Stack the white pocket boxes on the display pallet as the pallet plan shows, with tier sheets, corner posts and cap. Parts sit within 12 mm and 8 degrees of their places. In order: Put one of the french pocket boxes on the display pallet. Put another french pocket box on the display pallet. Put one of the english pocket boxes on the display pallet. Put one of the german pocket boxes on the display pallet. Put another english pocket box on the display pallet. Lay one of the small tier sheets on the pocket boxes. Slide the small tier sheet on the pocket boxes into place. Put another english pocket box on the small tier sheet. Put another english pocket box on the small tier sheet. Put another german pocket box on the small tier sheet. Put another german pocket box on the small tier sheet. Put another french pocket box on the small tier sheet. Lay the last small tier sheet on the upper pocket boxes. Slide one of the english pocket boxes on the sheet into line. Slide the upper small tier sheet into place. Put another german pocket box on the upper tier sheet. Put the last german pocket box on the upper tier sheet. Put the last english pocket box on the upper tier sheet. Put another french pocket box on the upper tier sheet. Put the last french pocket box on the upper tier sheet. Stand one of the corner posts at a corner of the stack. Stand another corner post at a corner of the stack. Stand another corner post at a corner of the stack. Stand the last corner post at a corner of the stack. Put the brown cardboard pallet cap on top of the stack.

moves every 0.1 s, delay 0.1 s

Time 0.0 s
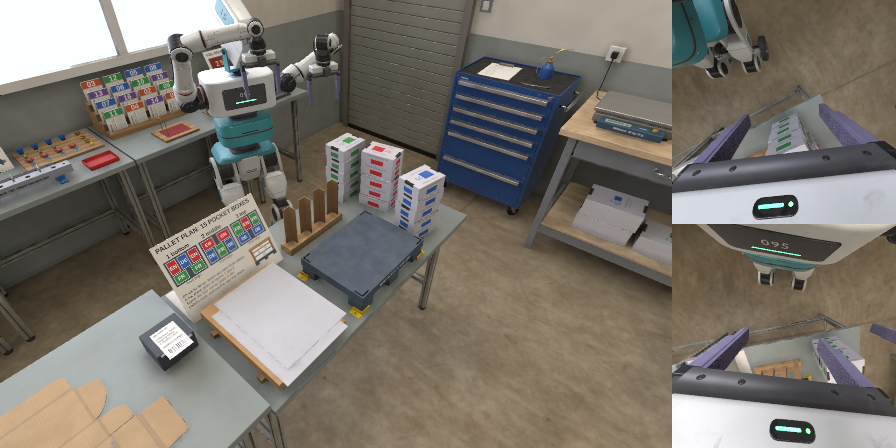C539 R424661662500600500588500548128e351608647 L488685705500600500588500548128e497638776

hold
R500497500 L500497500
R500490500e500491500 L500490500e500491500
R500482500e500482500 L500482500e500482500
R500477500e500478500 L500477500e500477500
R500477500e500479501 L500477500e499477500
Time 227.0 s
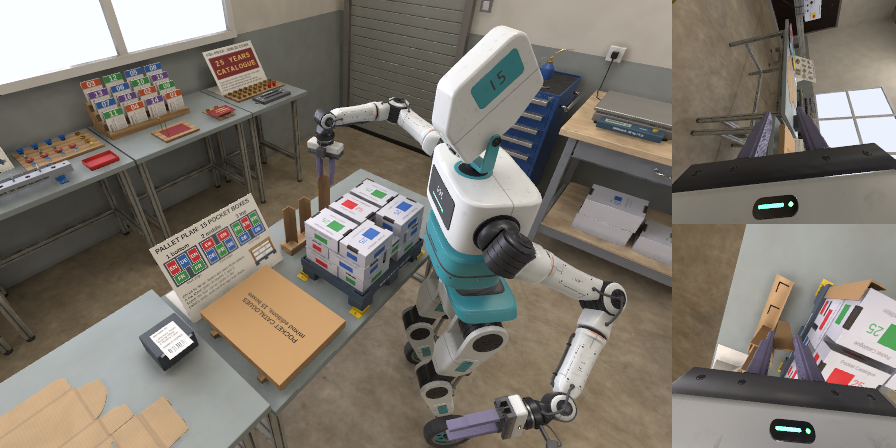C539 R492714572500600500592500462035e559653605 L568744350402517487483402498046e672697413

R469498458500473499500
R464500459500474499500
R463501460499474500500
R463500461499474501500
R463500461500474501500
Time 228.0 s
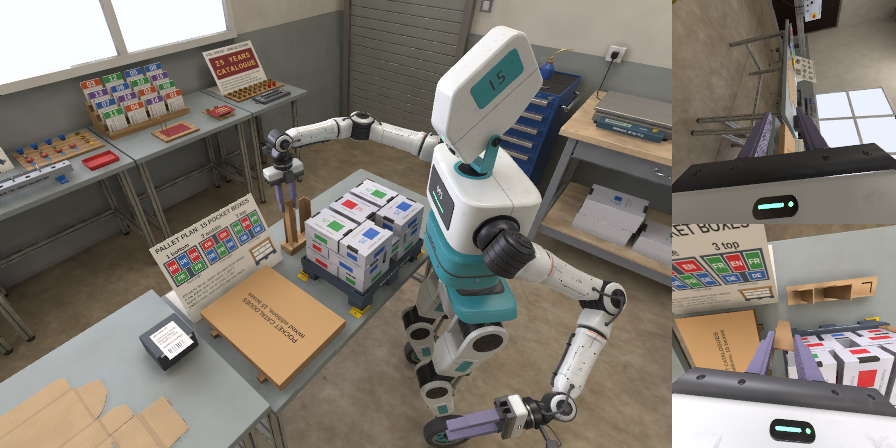C539 R457712526501600500579499561035e522650562 L568744350402518487482402498046e672697413

R513500452499471501500
R523500454500472501500
R529500455500473501500
R533499457500473500500e499495492
R535499460500474499500e499494490
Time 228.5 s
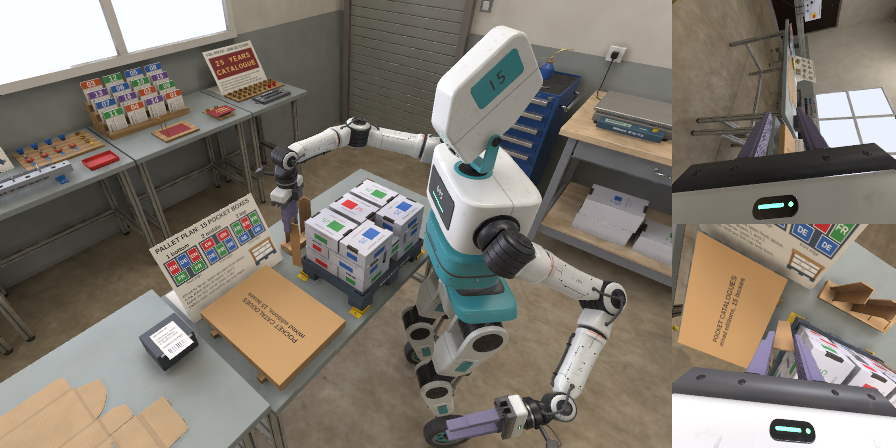C539 R465713500500600501535500594035e519650552 L568744350402518487483402498046e672697413

R536500462499474499500
R538501462499474500500
R539500462500475500500
R539500463500475499500
R538500463500474499500
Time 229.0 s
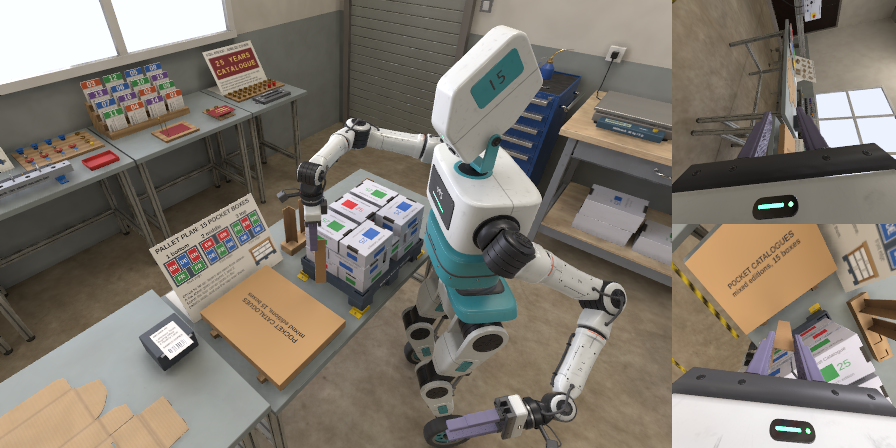C539 R485713478499600501486499599035e518648545 L568744350402518487483402498046e672697413

R539500464499474499500
R542501469499473499500
R544503477500473499500
R540504493500476500500
R534505508500480500500
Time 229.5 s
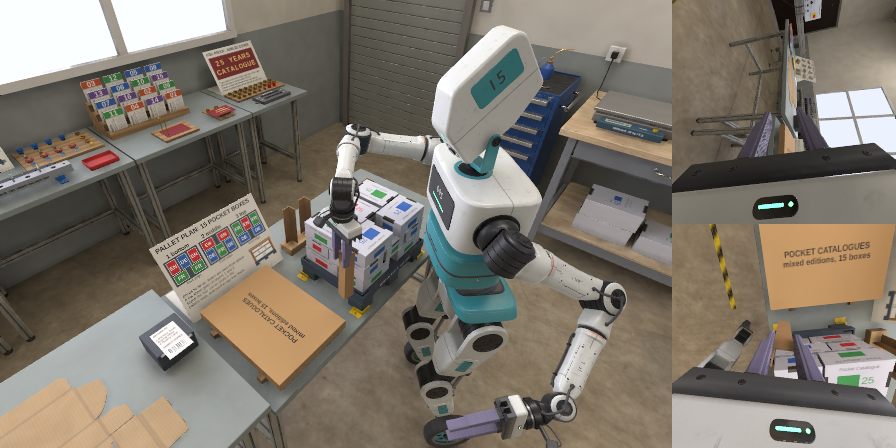C539 R508713460500600500439500579035e518648534 L568744350402518487483402498046e672697413

R523505516500488499500
R513504517
R507504517
R505503516
R503502511500500500500
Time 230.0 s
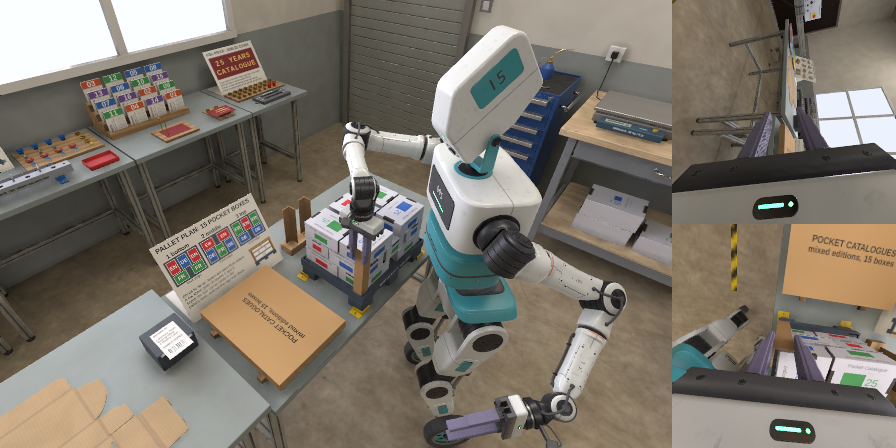C539 R519715466500600500425499566035e518649542 L568744350402518487483402498046e672697413

hold
hold
hold
hold
R500502500
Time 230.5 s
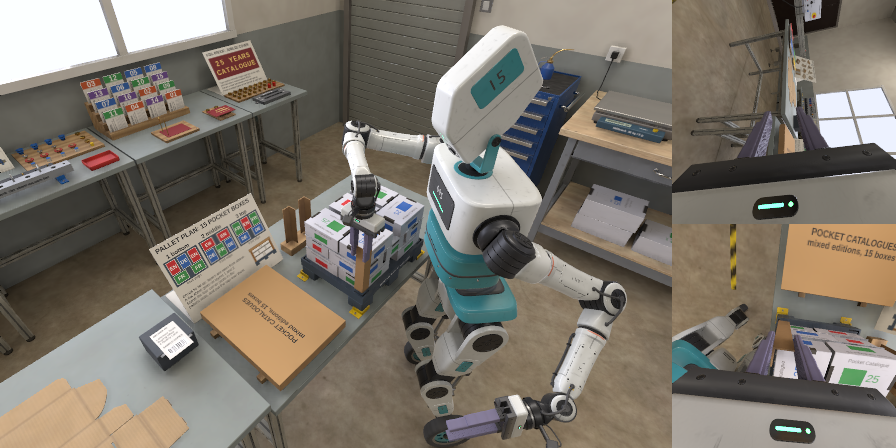C539 R520716470500600500425500566035e518650545 L568744350402518487483402498046e672697413

R500504500
R501506500
R501506500
R501505500
R501505500
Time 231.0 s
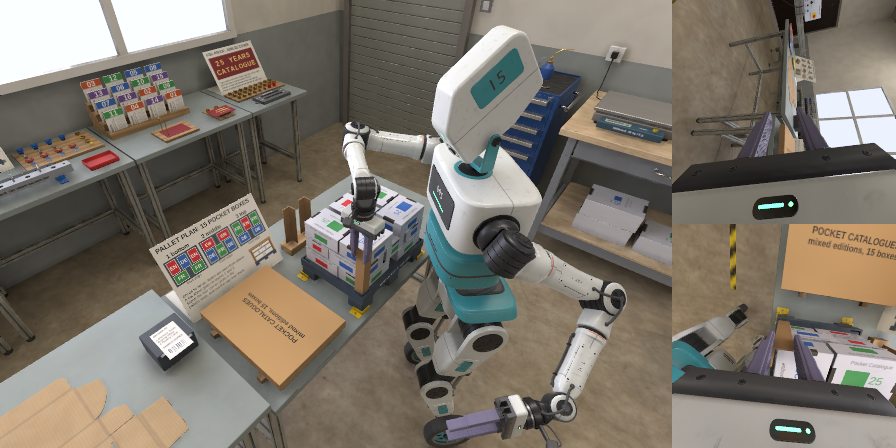C539 R521718470500600500425500566035e518651545 L568744350402518487483402498046e672697413

R500506500
R500506500
R500506500
R500505500
R500505500
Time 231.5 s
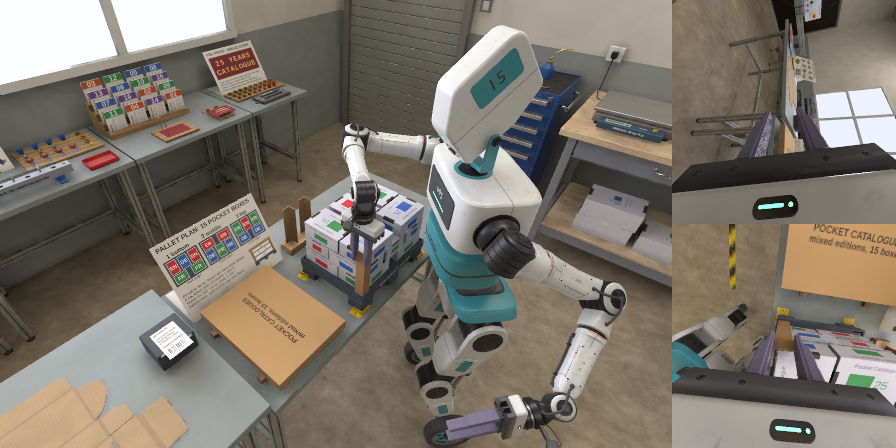C539 R521722470500600500425500566035e518652545 L568744350402518487483402498046e672697413

R500506500
R500506500
R500505500
R500505500
R500506500
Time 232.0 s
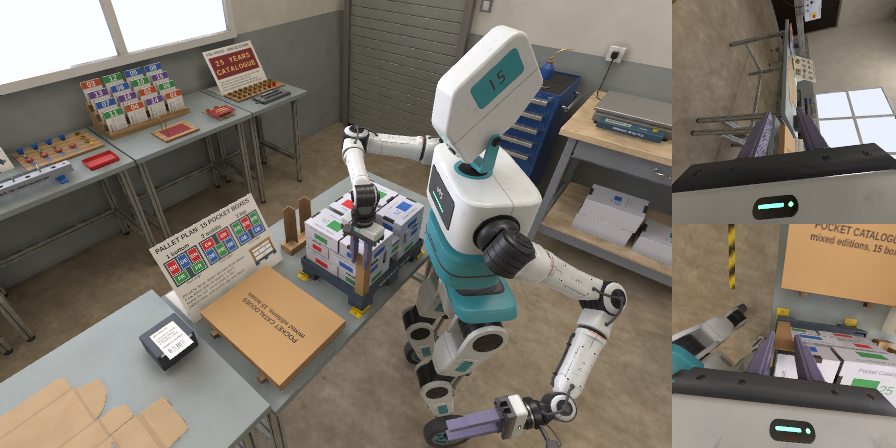C539 R521725470500600500425500566035e517654545 L568744350402518487483402498046e672697413

R500506500
R500504500
hold
hold
R500501500500500500510
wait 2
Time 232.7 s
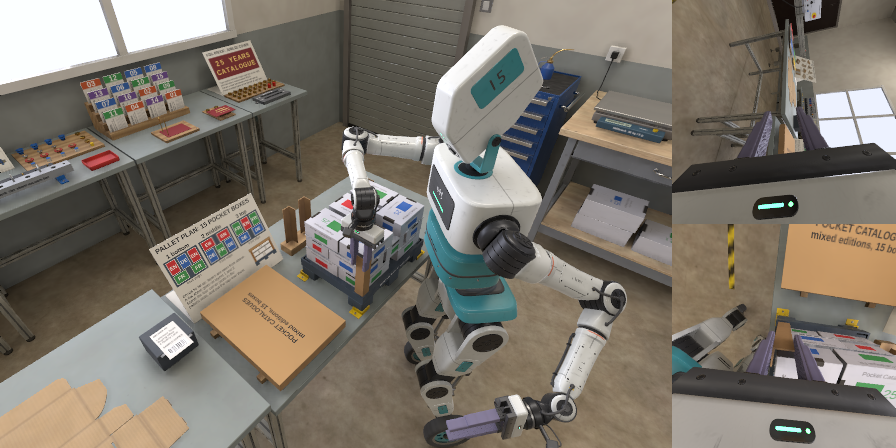C539 R521727470500600500425500566035e517655545 L568744350402518487483402498046e672697413

hold
hold
hold
R500494500
R500483500
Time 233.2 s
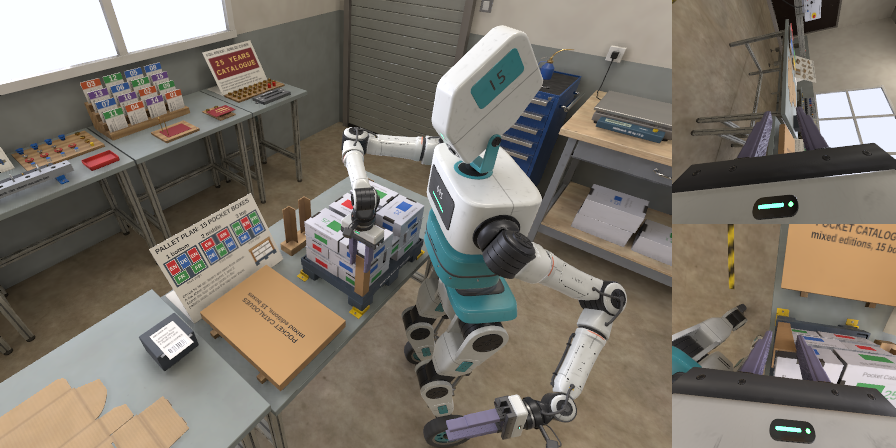C539 R521727470500600500425500566045e517655545 L568744350402518487483402498046e672697413

R500475500
R500471500
R497471503500502499500
R492474510500505499500
R485481518500509500500
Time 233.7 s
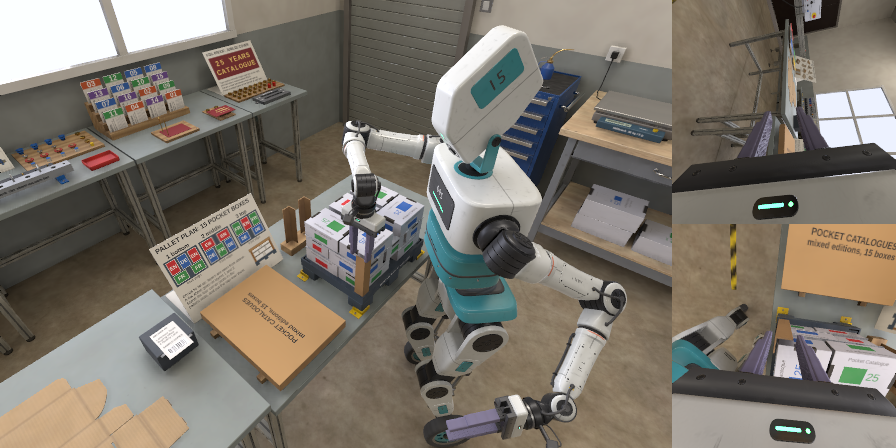C539 R520714470500600500425500567045e518649545 L568744350402518487483402498046e672697413

R478492526500514500500
R474500531500517500503
R473502533500518500500
R474501532500517500504
R474502532501517500500
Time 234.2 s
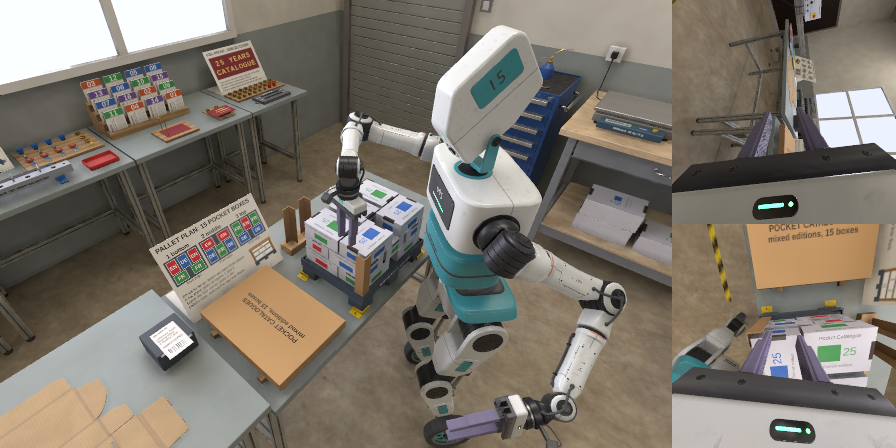C539 R509710484500600499445501584045e521648559 L568744350402518487483402498046e672697413

R473502532501517500505
R473501532500517500500e508500519
R473501532500517500500e508498517
R473501532501517501500
R473501532501517501500
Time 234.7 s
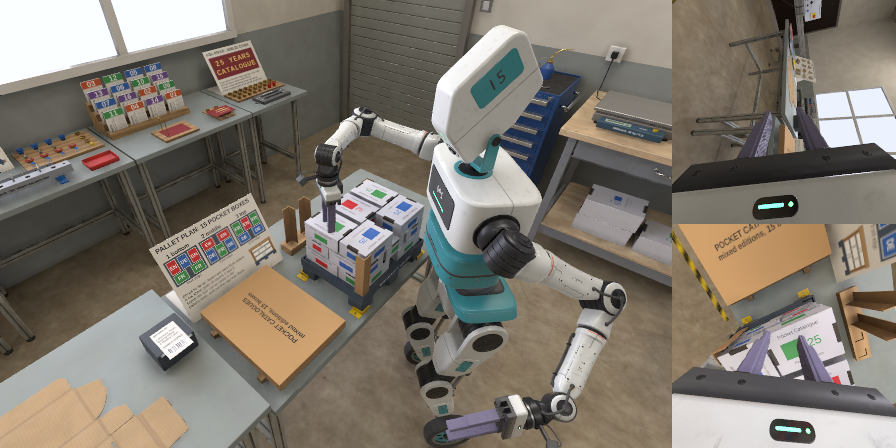C539 R494710502501600499475501597050e526649570 L568744350402518487483402498046e672697413

R474501531500518500503
R474502531500518500500
R473502532501517501500
R473501532501517501500
R474501532500517500500
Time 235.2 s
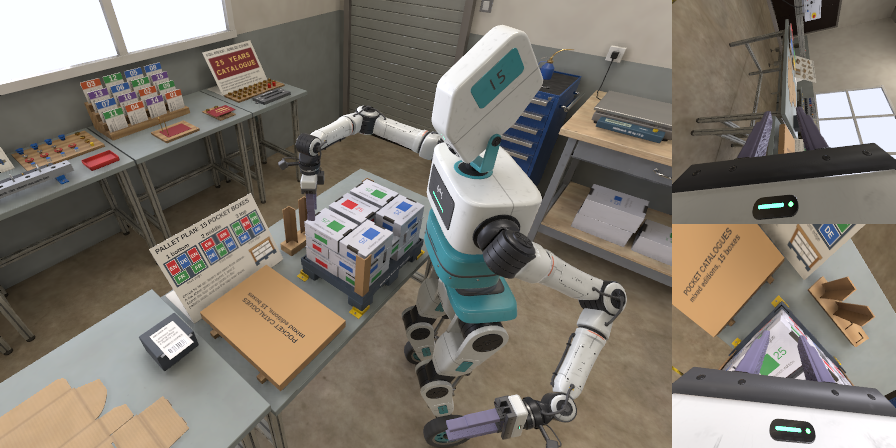C539 R479711520500600500509500600053e529650576 L568744350402518487483402498046e672697413

R474501532500517500503
R473502532500517501500
R473502531501517501500
R474501531501517501500
R474501531501517500500
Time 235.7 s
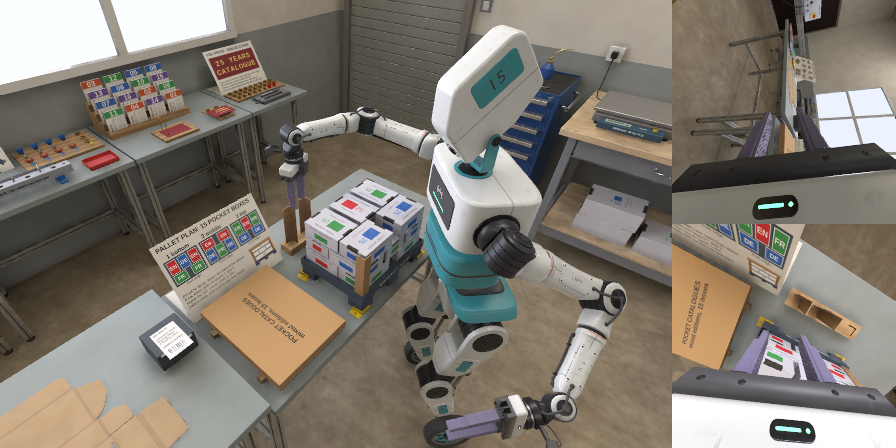C539 R466712536500600499538500593056e529651576 L568744350402518487483402498046e672697413

R475501531500516500500
R478501526500513501500
R483501519501510501500
R490500511501507501500
R496500504
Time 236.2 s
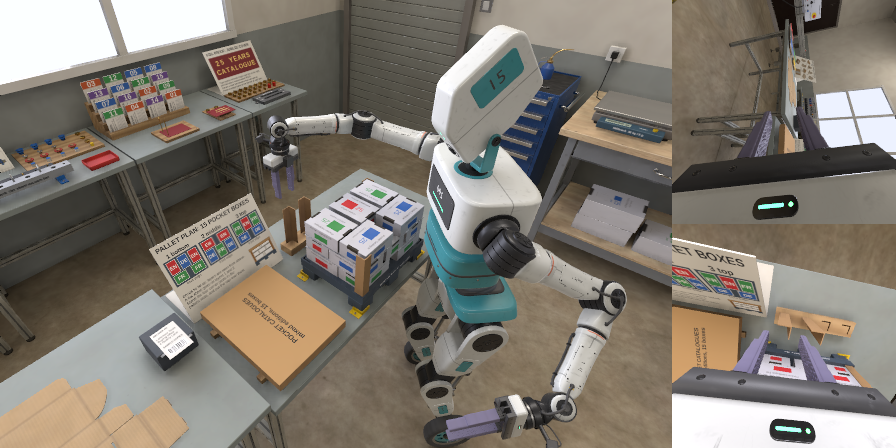C539 R453712553501600499564500577056e525652570 L568744350402518487483402498046e672697413

hold
hold
hold
R499511500
R499523500500500500497
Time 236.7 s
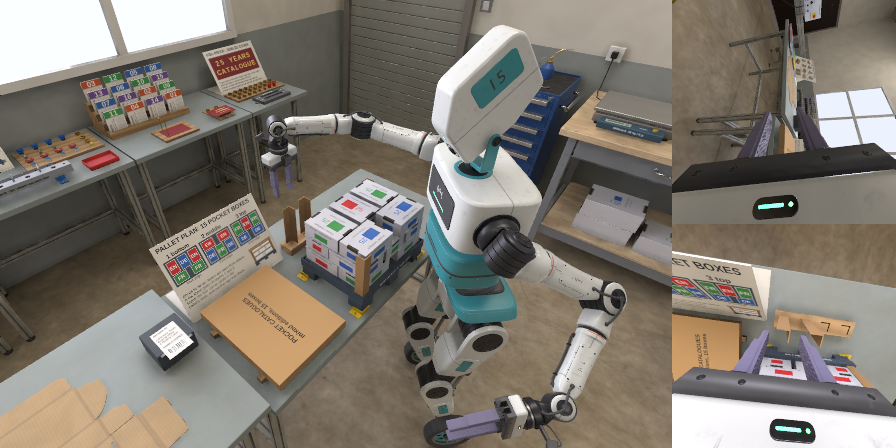C539 R452713554500600500566500575056e525652569 L568744350402518487483402498046e672697413

R499534500
R499538500
R500537499
R500533499
R500528500500500500497
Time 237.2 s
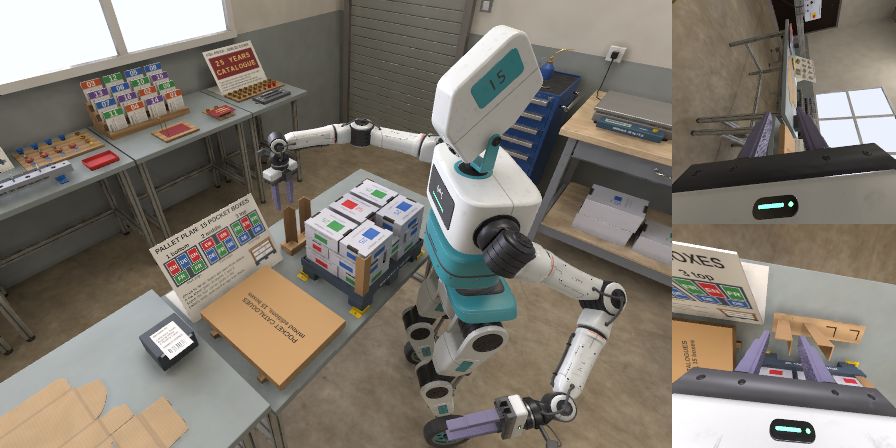C539 R451728554500600500566500575053e524660570 L568744350402518487483402498046e672697413

R500522500
R500512500
hold
hold
R499500500500500501497
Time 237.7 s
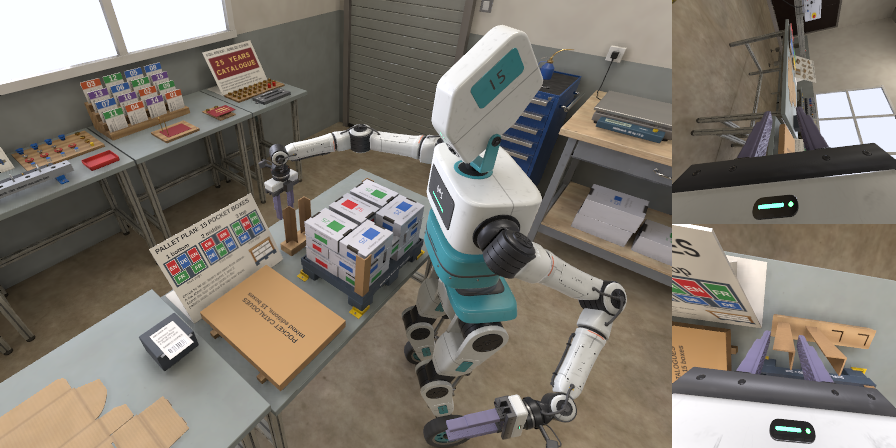C539 R451739553501600500566500575050e524664569 L568744350402518487483402498046e672697413

hold
R500500500500500500497
hold
R500500500500500500497
hold
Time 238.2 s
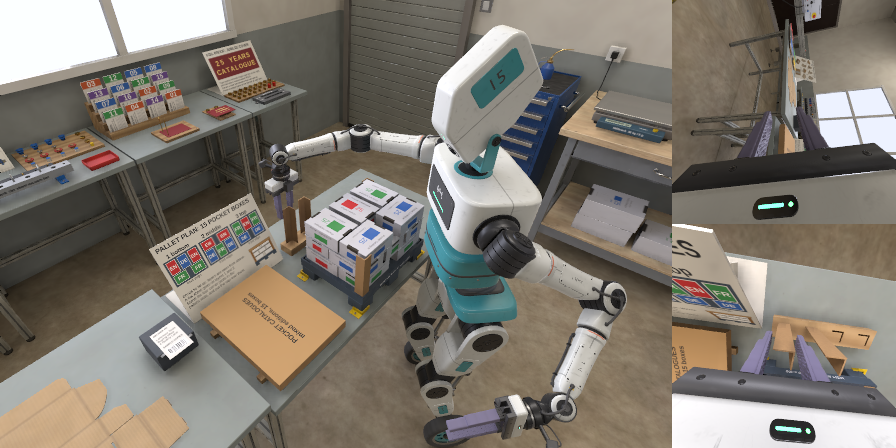C539 R451739554500600500566500575044e524664569 L568744350402518487483402498046e672697413

R500500500500500500497
hold
R500500500500500500497
hold
R500500500500500500497
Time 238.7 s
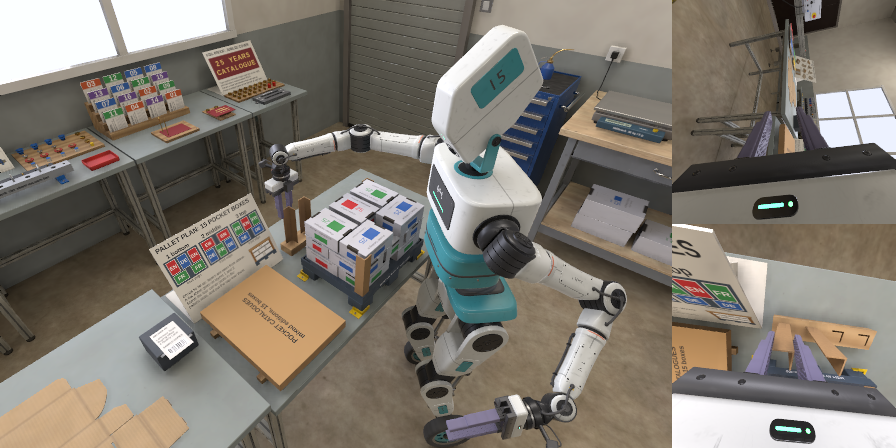C539 R451739553500600500566500575036e524664569 L568744350402518487483402498046e672697413

hold
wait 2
R500492500
R500484500
R500479500
R500476499
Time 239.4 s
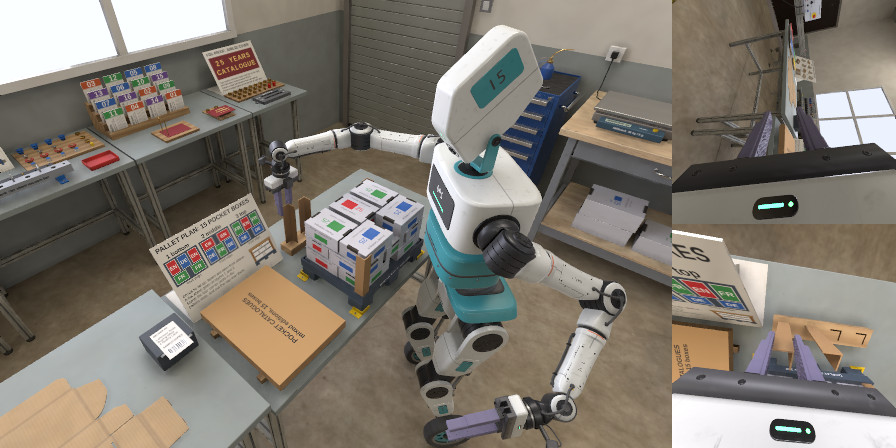C539 R451735554500600500566500575035e524663570 L568744350402518487483402498046e672697413

R500468496500499500500
R501463492500496499500
R501470484500485499500
R501482477500474500500
R501490472500470500500
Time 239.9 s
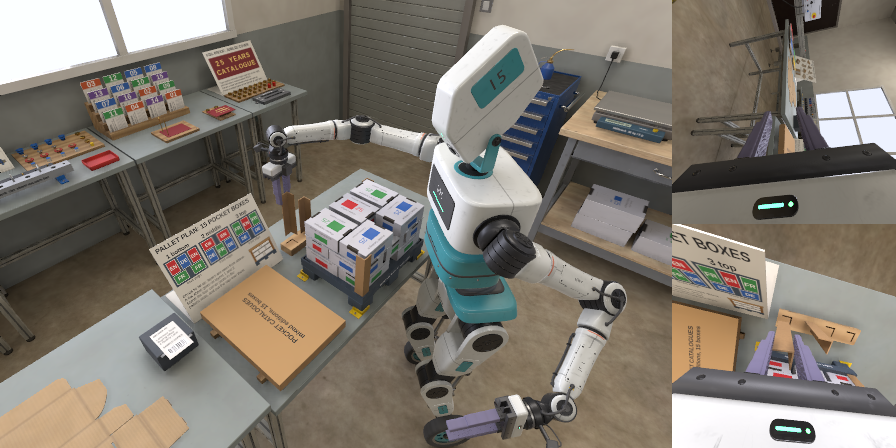C539 R451719548500600500553500585035e524655568 L568744350402518487483402498046e672697413

R501491470500469500500
R501492469500469500500
R502492469500469500500
R504493470499469500500
R507495471499469500500
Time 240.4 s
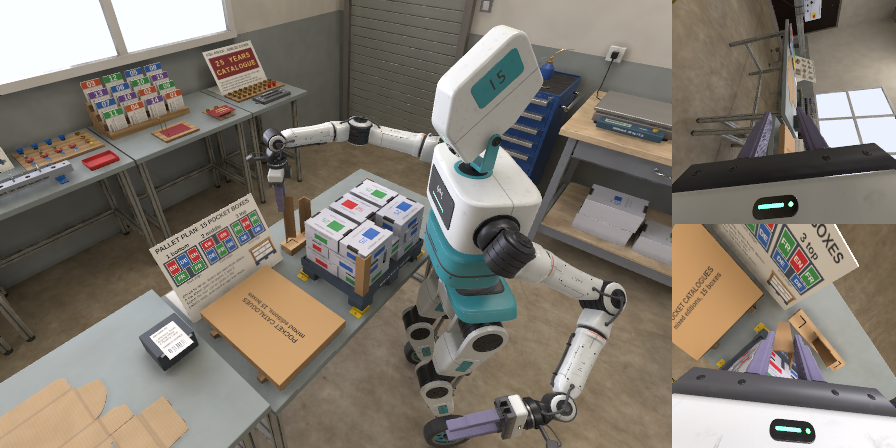C539 R452714532500600500496500600035e521653562 L568744350402518487483402498046e672697413

R511498473500469500500e499495496
R515499475500469500500
R518501477500470500500
R520503479500471499500
R519504483500476499500
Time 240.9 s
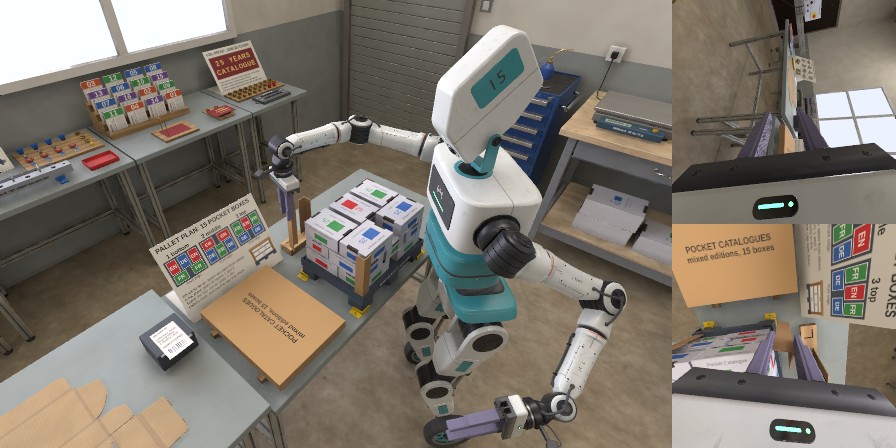C539 R460714518499600500441499581035e521651561 L568744350402518487483402498046e672697413

R517503488499483499500
R517503492499491499500
R519503494
R519503495500500500500
R516502496
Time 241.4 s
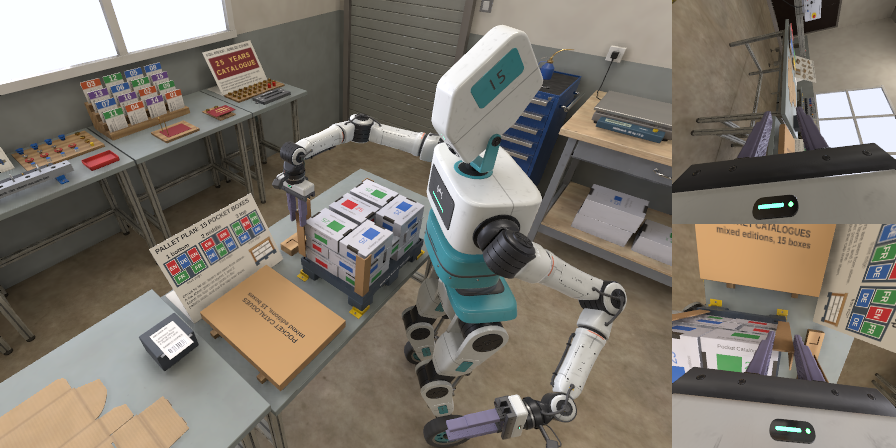C539 R470715512500600500425500566035e523652565 L568744350402518487483402498046e672697413

R509501498
R503501499
hold
R500500500
hold
R500502500
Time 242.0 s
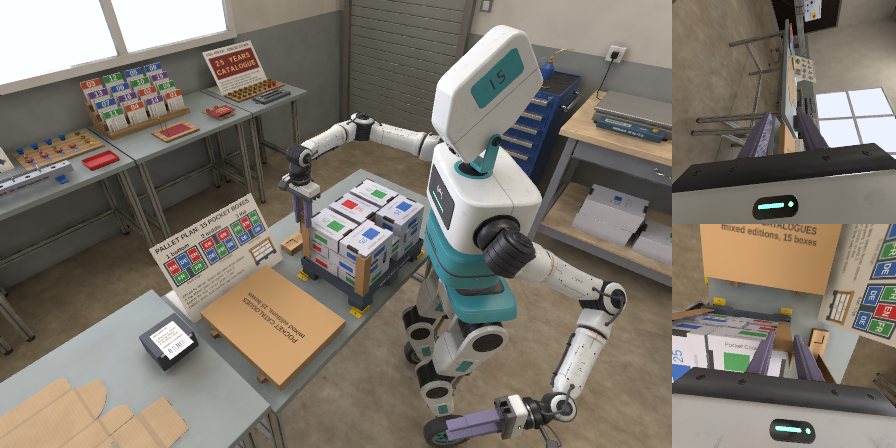C539 R473716511500600500425500566035e524653567 L568744350402518487483402498046e672697413

R499504499
R499506499
R499506499
R499506500
R500505500
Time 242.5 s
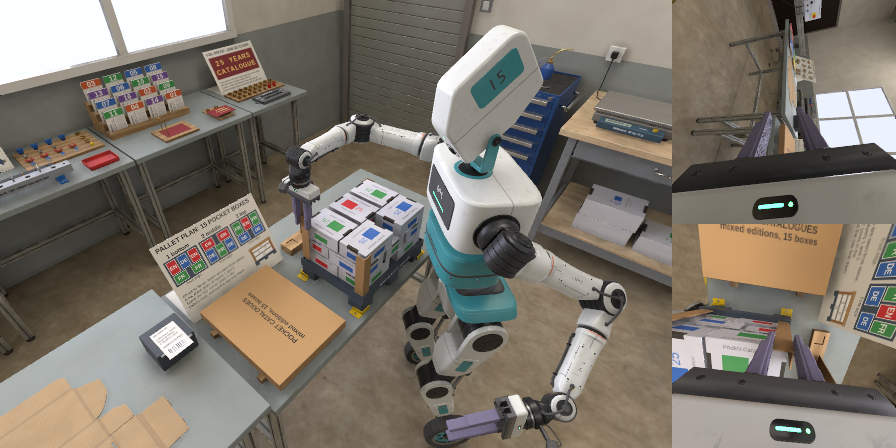C539 R473718511500600500425500566035e523654567 L568744350402518487483402498046e672697413

R500505500
R500506500
R500506500
R500506500
R500505500
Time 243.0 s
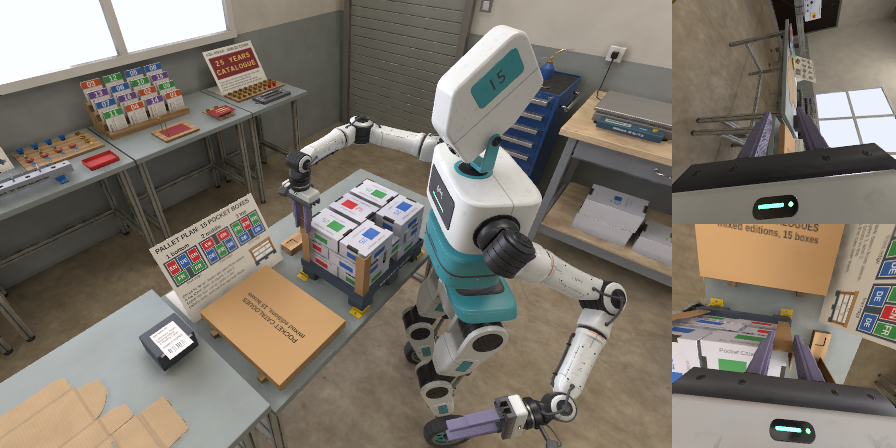C539 R473722511500600500425500566035e523655567 L568744350402518487483402498046e672697413

R500505500
R500505500
R500506500
R500506500
R500506500
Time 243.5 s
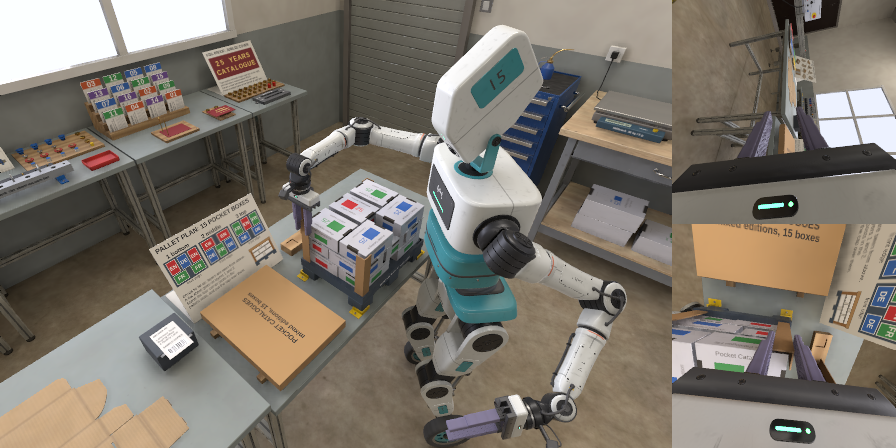C539 R473724511500600500425500566035e523657567 L568744350402518487483402498046e672697413

R500505500
R500504500
hold
hold
hold
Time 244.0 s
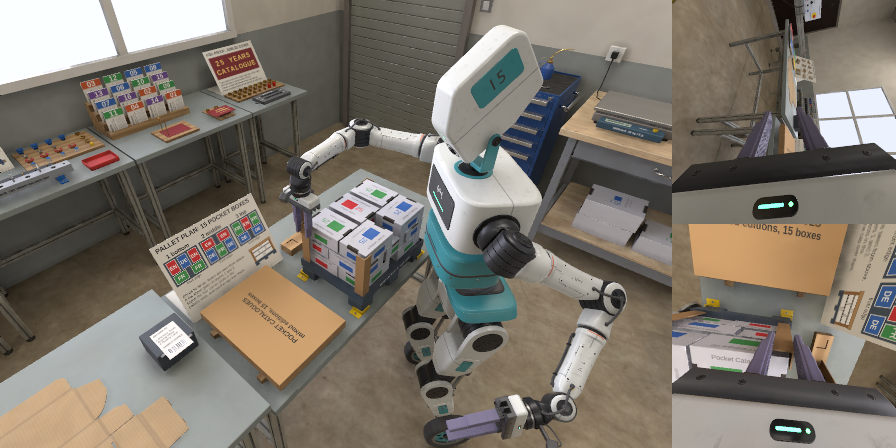C539 R473727511500600500425500566035e523658567 L568744350402518487483402498046e672697413

R500500500500500500510
hold
hold
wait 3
R500494500
R500484500
